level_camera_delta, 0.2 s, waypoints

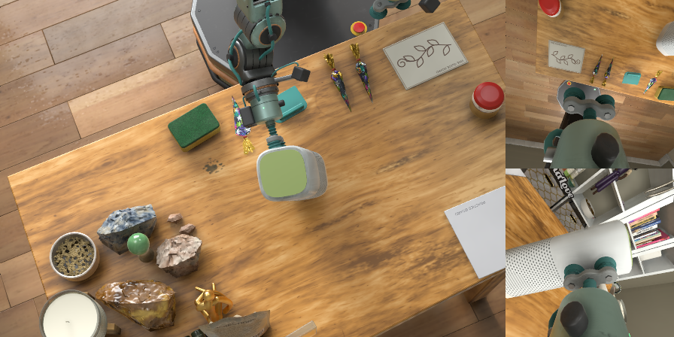R -39 1442 549, 26 25 -93, -16 -94 -30, 0. L 172 1377 808, 0 100 0, -92 0 -38, 40. Camera 2412, -6 94 34, 100 6 0

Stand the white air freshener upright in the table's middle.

R494507505477485508500 L500500500
